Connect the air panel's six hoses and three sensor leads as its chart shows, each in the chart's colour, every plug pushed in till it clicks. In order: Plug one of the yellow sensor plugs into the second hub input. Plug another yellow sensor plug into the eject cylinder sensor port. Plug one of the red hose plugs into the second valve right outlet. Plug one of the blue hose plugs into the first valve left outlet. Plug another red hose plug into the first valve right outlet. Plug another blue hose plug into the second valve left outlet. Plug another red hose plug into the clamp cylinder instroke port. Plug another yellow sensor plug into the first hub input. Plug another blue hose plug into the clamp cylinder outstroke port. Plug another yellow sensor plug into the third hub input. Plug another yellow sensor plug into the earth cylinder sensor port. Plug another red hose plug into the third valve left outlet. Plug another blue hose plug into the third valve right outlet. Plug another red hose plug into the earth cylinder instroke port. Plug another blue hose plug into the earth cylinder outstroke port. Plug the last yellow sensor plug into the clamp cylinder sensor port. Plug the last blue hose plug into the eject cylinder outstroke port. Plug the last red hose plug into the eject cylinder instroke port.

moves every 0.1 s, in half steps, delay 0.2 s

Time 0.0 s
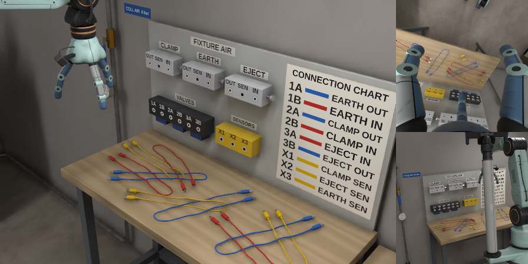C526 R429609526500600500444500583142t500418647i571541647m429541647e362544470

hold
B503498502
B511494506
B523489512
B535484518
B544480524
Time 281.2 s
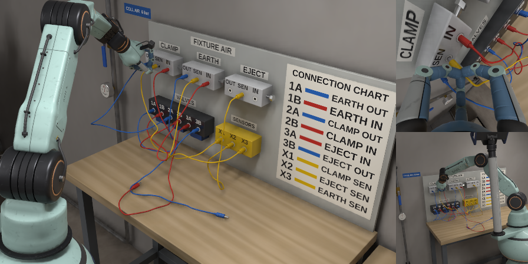C526 R453635646550571550454571446001t500491630i508502633m492502633e418565531

R502502502
R503506506
R503508508498500500500
R501506508
R503502506
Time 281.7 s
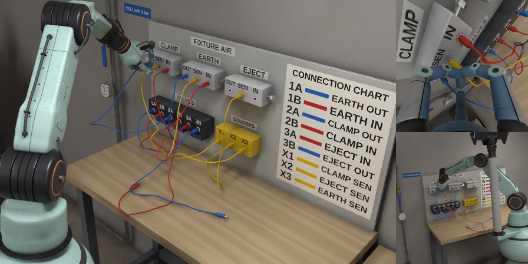C526 R454636647550571550453570446001t500491630i508502633m492502633e418566532

R504498503
R504498501
hold
hold
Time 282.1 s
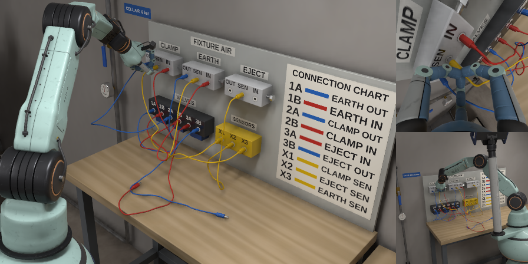C526 R454636648550571549453570446001t500491630i508502633m492502633e418567533

R502500502
R504500503
hold
Rt500503498
hold
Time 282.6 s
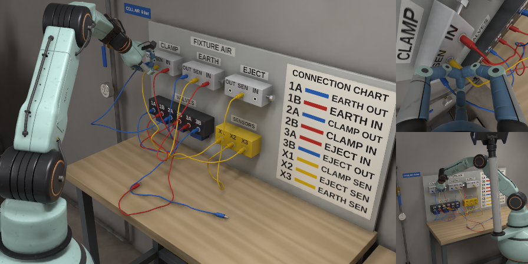C526 R455636648550571549454570446001t500491630i508502633m492502633e418567534

hold
R502498504
R505498507
R507500507
R507500509
R511500511
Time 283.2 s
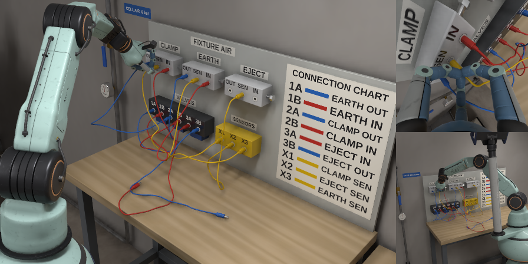C526 R455636648550571549453570446001t500491630i508502633m492502633e418568534

R514502514
R516502516
R516502518
R516502516t500502499
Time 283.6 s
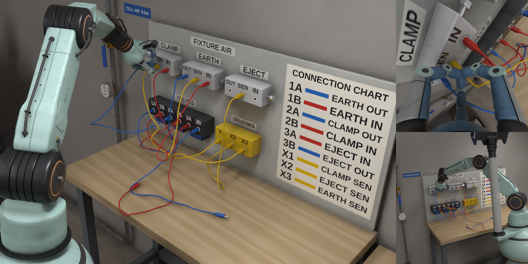C526 R456635650550572549453570446001t500492629i508503633m491503633e419569535

R516502516
R516504516
R514504514
R507504507
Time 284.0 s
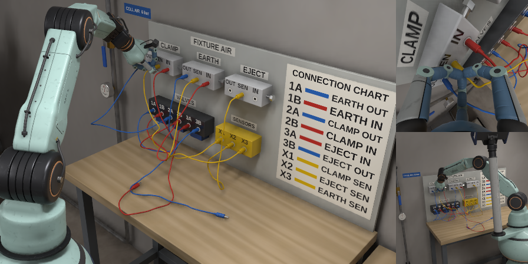C526 R456635650550571549453570446001t500493629i508505633m491505633e419570536

R500504500
R497504494
R495502493
R495502493
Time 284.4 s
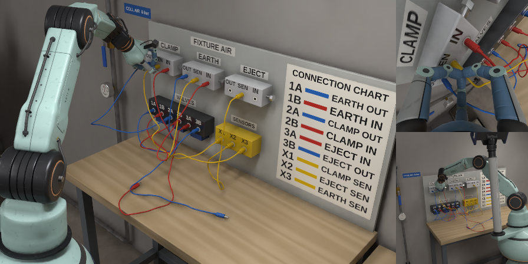C526 R456635649550571549453570446001t500492630i508503633m491503633e419568535

hold
Ri488496492
Rt500504498
hold
Rt500501499i493499494m507499494
Rt500495501i502504497m499504497
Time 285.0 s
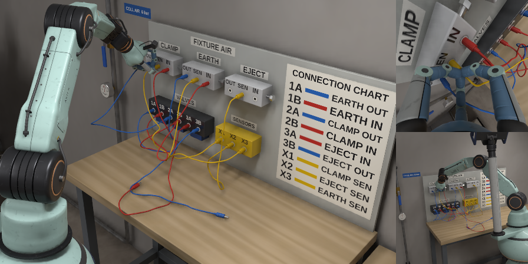C526 R456636649550571549454570446001t500491630i507501633m491501633e418568534

Rt500491502i508507499m493507499
Ri509508500m492508500
hold
hold
Ri501501500m499501500
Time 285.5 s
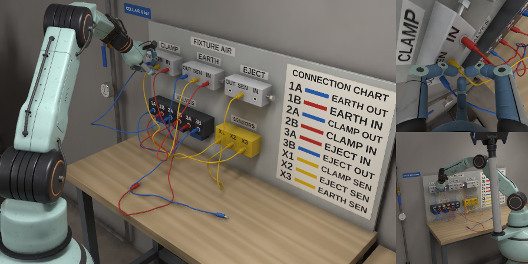C526 R455636648550571549454570446019t500482632i515509632m485509632e418568534

R496496497
R479478478
R460460457500502502500
R447450432503508510500
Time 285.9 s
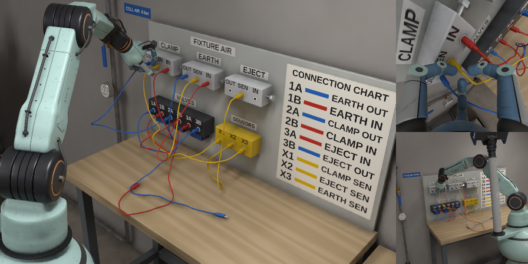C526 R453634647550571549453570446021t500482633i516510632m484510632e418566532

R441454417504514518500
R443464404505524526500
R445476398508534533500
R450490395507546539500
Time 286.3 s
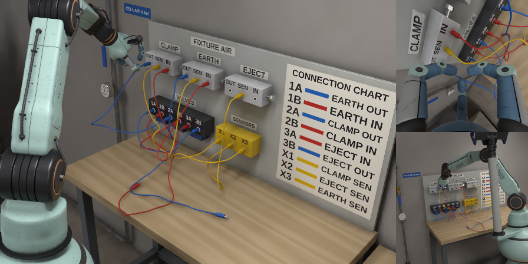C526 R440624627546576547437565457021t500482633i516510632m484510632e414554516

R456502395506556544500
R463518398504566546500
R471532403502574546500
R481542414497578543500
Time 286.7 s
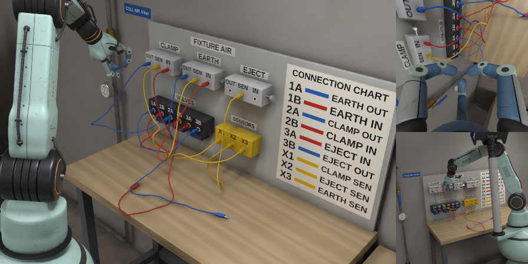C526 R432625607539585536412545488021t500482633i516510632m484510632e414546501

R490550423493582539500
R497558432490584534500
R500566437486586530500
R505572445481586525500
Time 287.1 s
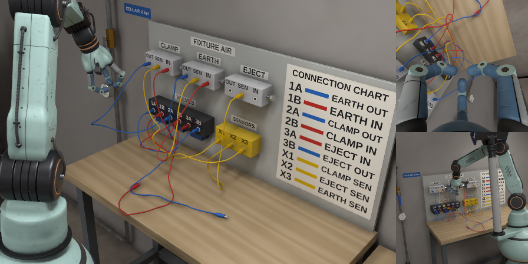C526 R428637587526596511415518549021t500482633i516510632m484510632e415546499

R508576453478584521500
R513582458476584517500
R515586462474584513500
R520590467471580510500
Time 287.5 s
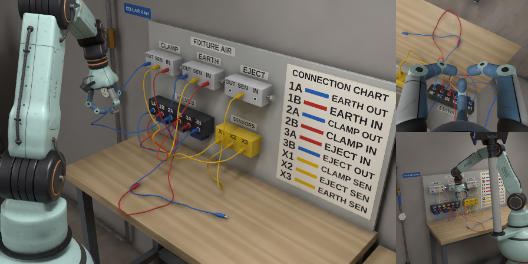C526 R430654576510598483458520589021t500482633i516510632m484510632e418550509

R524596471469578506500
R527604476466576504500
R530610480466572504500
R531614488468564504500
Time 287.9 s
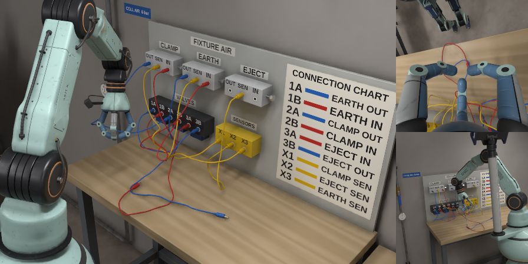C526 R435676570488591460511541590021t500482633i516510632m484510632e426562526

R531614492472556502500
R526610495478542501500
R517600494486528500500
R507562495494514499500
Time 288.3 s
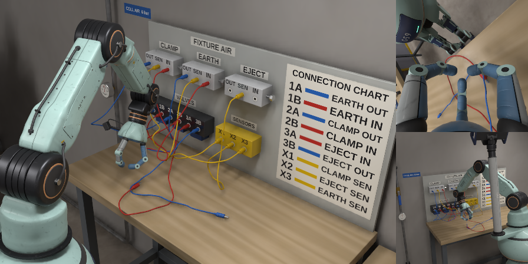C526 R439697568471582451539557572021t500482633i516510632m484510632e438583541

R502522498
hold
hold
R491516489
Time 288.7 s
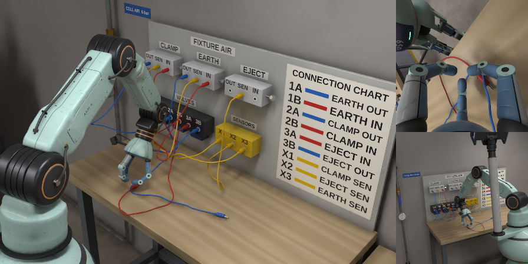C526 R440705567468581450544559568021t500482633i516510632m484510632e441589544

R483532476
R482536472
R485532478
R490528487
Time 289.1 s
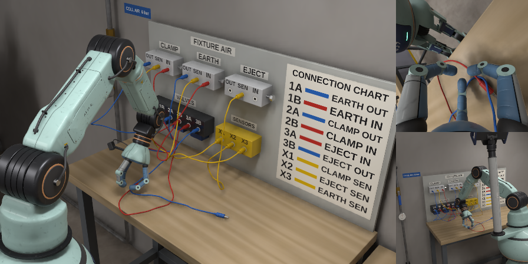C526 R438710563468581451544559568021t500482633i516510632m484510632e441590544

R495524493
R498514496
Rt500505500i496499501m504499501
hold
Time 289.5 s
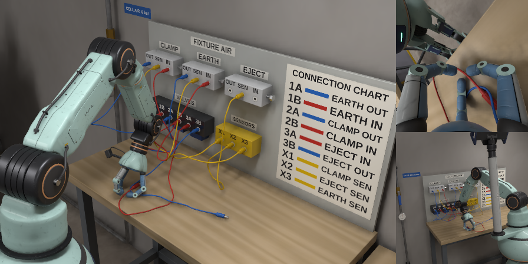C526 R437714562468581451544558568020t500482633i516508632m484508632e441592545

Rt500505500
Rt500504500i496499500m505499500
Rt500504500i495499500m505499500
Rt500504500m505499500
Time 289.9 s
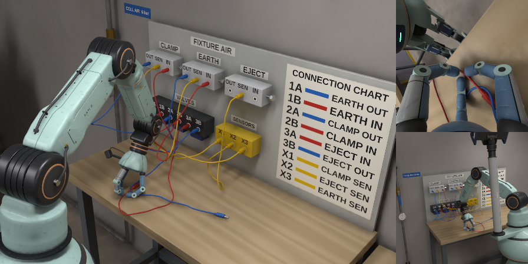C526 R436714562468581451544558568011t500487633i513506632m487506632e440592545

Rt500505500i496500501m505499501
Rt500505500i496500501m504499501
Rt500505500i496500501m505499501
Ri495499500m505499500
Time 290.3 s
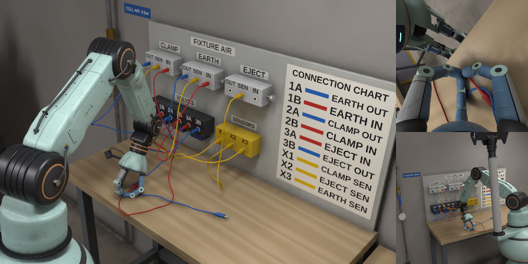C526 R436714561468581451544558568001t500492633i509503633m492503633e441592545

Rt500502498i497500498m503500498
Rt500505496i494498496m507498495
R498504498t500508494i491496493m510496492
R498502498t500510494i489496493m512495492
Rt500509494m511495492
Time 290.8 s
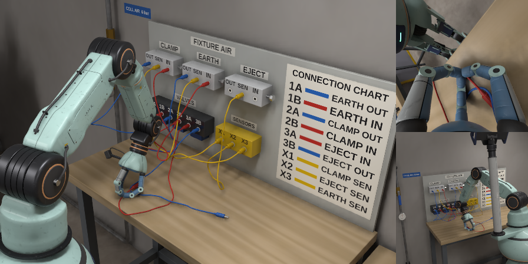C526 R436714561468581451544558568000t500493633i507503632m493502633e440592545

R500500500
R500498500i490495493
R500494500
R500488498
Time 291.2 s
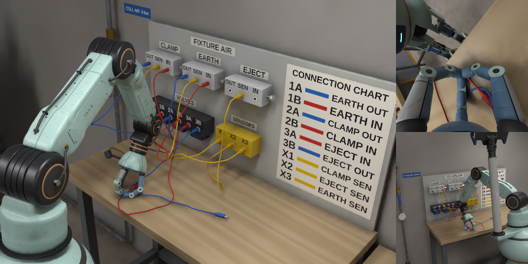C526 R436714561468581451544559568000t500494633i507503633m493503633e440592545

R499480494
R499474492
R501482494
hold
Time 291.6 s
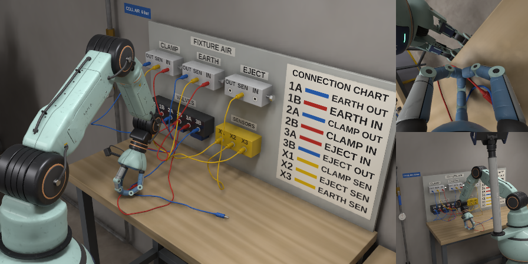C526 R436710560468581451544559568000t500494633i507503633m493503633e440588544

R500500500
hold
hold
R493490481
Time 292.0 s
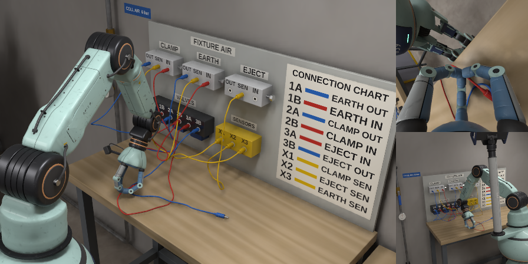C526 R436709560468581451544559568000t500494633i507503633m493503633e440588543

R487478465
R485466466
R485462476
R486458484
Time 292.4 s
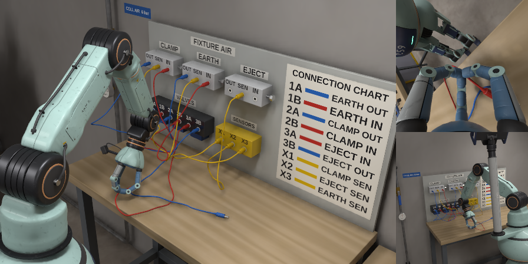C526 R434705555468581451544558568000t500494633i507503633m493503633e439582540

R487458490
R491472495
hold
hold
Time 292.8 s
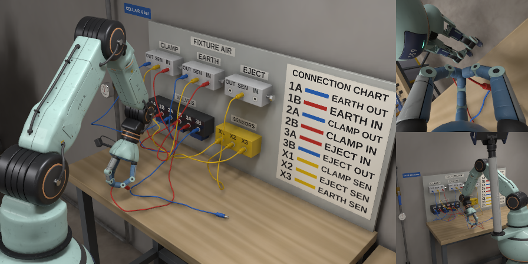C526 R431697552468581451544558568000t500494633i507503633m493503633e436575535

hold
hold
hold
hold
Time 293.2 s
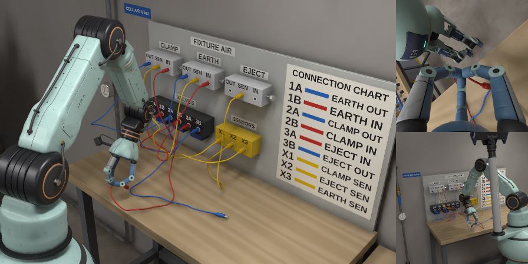C526 R431697552468581451544559568000t500494633i507503633m493503633e436575536

hold
hold
hold
R488500530500464500500
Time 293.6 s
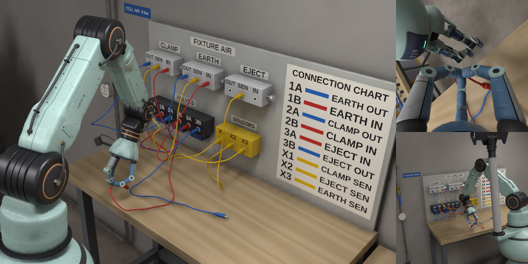C526 R431697552468581451544559568000t500494633i507503633m493503633e436575536

R477500559500430500500
R473508574500416500500
R477516574500418500500
R484526565500424500500
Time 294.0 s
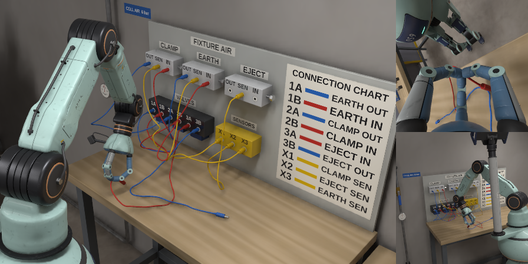C526 R428698562490581442513559580000t500494633i507503633m493503633e427580543

R490536552502436500500
R498546531502452500500
R504552512502468498500
R508552497502484498500
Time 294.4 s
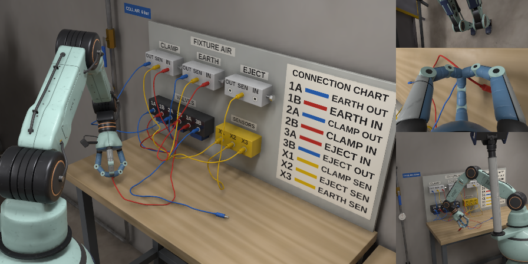C526 R427706573519581444473559576000t500494633i507503633m493503633e417589550

R508544487500494500500
R507526489t500502496i495498495m506498495
Rt500492499i504503498m496503498
Rt500486500i511507500m489507500
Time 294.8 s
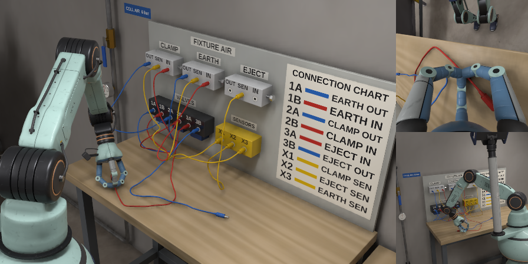C526 R429714572522581445469559575000t500494633i507503633m493503633e416594553

Rt500486501i512508501m488508500
Rt500491500m491506501
Rm494504501
Ri504503502
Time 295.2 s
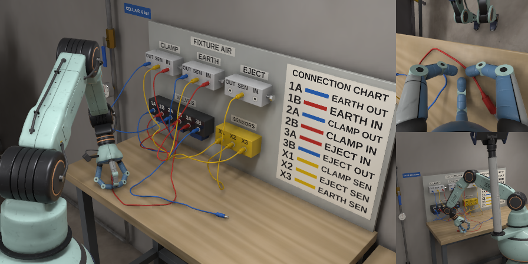C526 R429714572522581446469559575023t500479633i517509631m483509632e417594553

R500500500i504503502m497503501
R500490500
R500478498i504503502m498503501
R500458500i501501501m501500500
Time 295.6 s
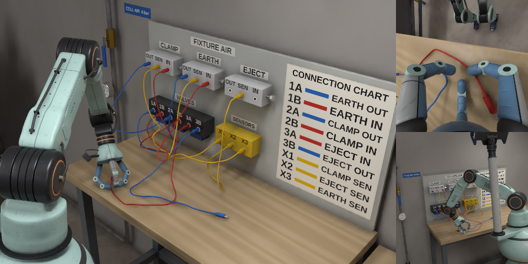C526 R429712572522581446469559575029t500479632i520511633m480512632e417593553

R502446500i499499500
R502462500i498499500m502498500
hold
hold
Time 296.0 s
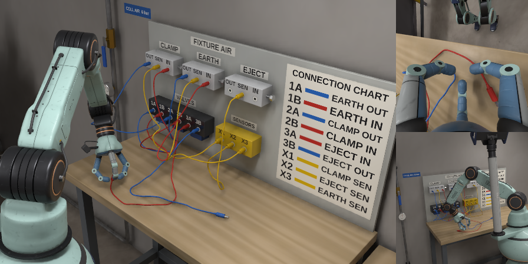C526 R429704572522581446469558575028t500479632i520511633m481512632e417587549

hold
R505452489504494498500t500503501i497498500m503498500
R515406476505484495500t500501499i497498498m503498498
R537398459507472493500t500502500i497498499m502499500
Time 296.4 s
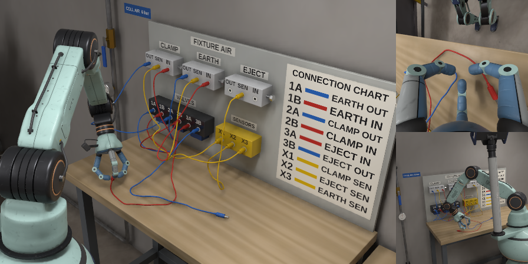C526 R430700571524581447468558575026t500479632i519511633m482510633e416584547

R564412445507462491500t500501499i497498498m503498498
R585430441507458489500t500499501i500500501m499500501
R597450439504456487500t500502499i497498499m503498499
R608472444499456490500t500499501i501501501m499501501
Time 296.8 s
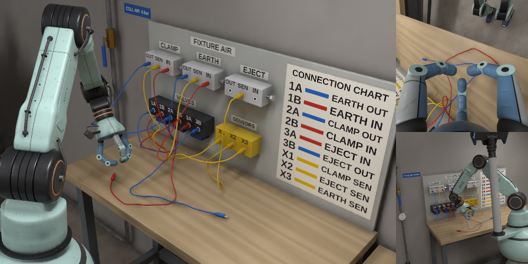C526 R442681561540582460453556568020t500481632i515509632m485508631e418563529

R614490449495458491500t500501501
R619510454493464493500t500500501i501501501
R620524460491468495500
R620540464490472497500
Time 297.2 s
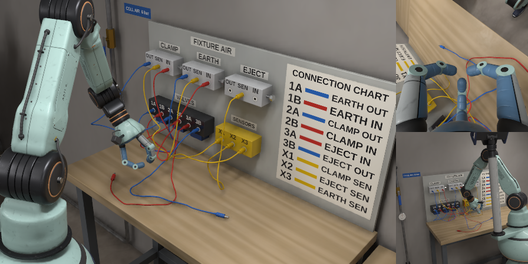C526 R470679549556579474437561549021t500481633i516509632m484509632e425557519

R615554469490478499500
R610566478490484501500
R603576483490486501500
R587586487492490501500
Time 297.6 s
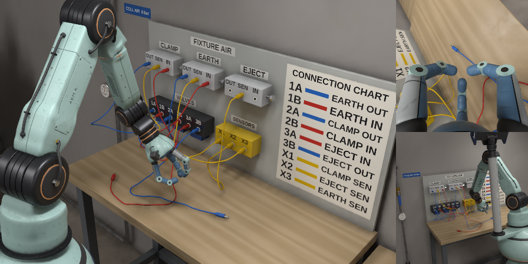C526 R492689544559578477431563535021t500481633i516509633m484509632e438563522

R567586489496494501500
R538556495498498500500
R512520498
hold
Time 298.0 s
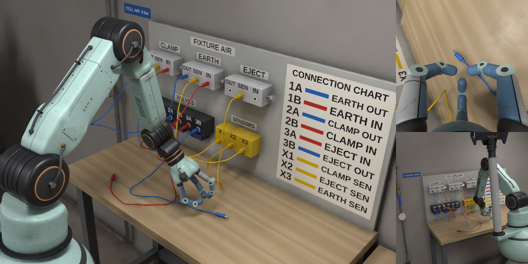C526 R506705541559577476428563529021t500481633i516509633m484509632e450576528

hold
R517516494500502500500
R533532488
R535536487500504500500
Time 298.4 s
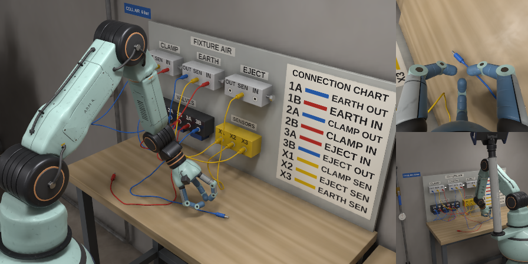C526 R507706541559577476429564530021t500481633i516509633m484509632e452577528

R525530491
R515526494
R507522495
R504512498
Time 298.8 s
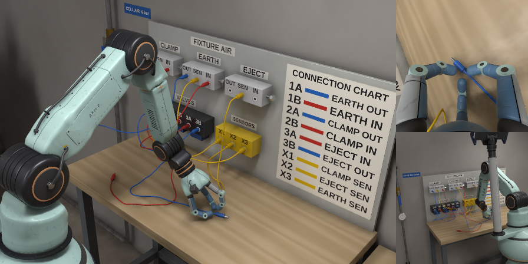C526 R513713538558577474429564531020t500481633i516509632m484509632e457584530

Rt500506500i496499501m504499501
Ri496499501
hold
Rt500505500i495499500m505499500
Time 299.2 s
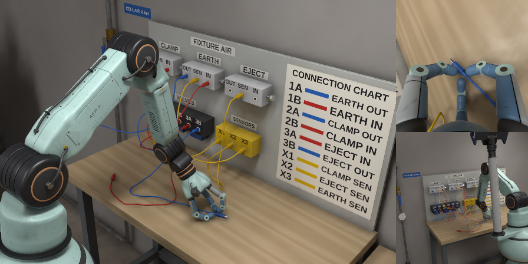C526 R513714538558578475429563531012t500486633i513506633m486506632e458584530

Rt500505500i495499500m505499500
Rt500500499i495499500m505499500
Rt500499500i499501500m505498500
R500508500t500501499i498500499m501500499
